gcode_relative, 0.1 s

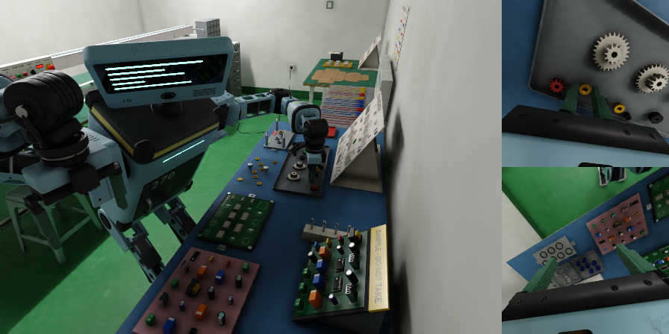R 378 -395 345, 0 0 -100, 0 100 0, 110. L 427 399 26, 0 0 -100, -50 87 0, 24. Base. Camera 843 -562 682, -51 69 -51, 81 58 -2

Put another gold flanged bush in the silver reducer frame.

T2 G91 G1 X0.0 Y0.0 Z0.0 A0.0 B0.0 C0.0 S0.0
